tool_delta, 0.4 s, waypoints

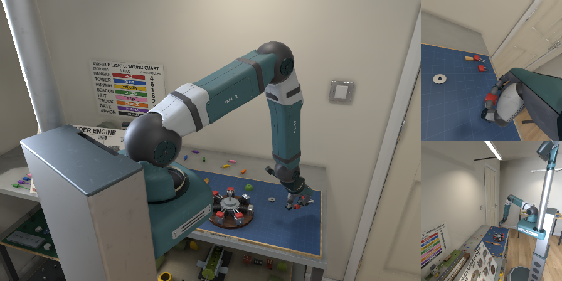R 300 736 872, -12 99 6, 90 8 44, 8, tips 17 29 107, 18 60 108, 7 44 65. Base. Camera 794, 0 47 89, 100 1 0

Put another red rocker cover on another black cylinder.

R528472497533459430492t500504498i501494497m500501498 B500500500
